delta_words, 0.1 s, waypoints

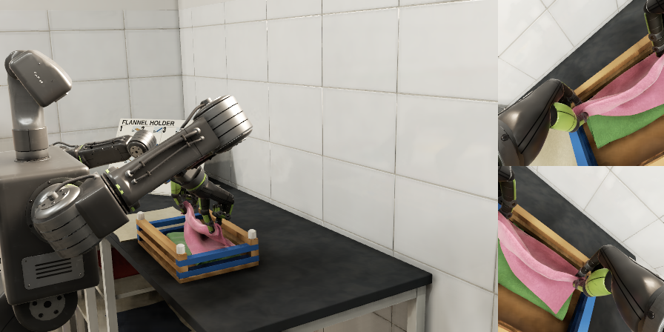R -100 452 1365, -3 100 6, 84 -1 54, 0, tips 15 38 125, 16 53 126, 7 45 63, -10 43 56, -22 42 51. L -190 453 1532, 4 100 -6, -92 1 -38, 0, tips 16 -41 123, 17 -59 125, 7 -45 63, -10 -43 56, -22 -41 51. Base. Camera 549, -1 21 98, 100 3 0

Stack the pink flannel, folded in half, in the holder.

R left 8 down 11 near 8 tipaway 0 open 1t503526489i505474488m500500501r500500500l501499500 L left 16 down 11 near 8 tipaway 0t502482492i503519492r500501501l501501501 B500500500
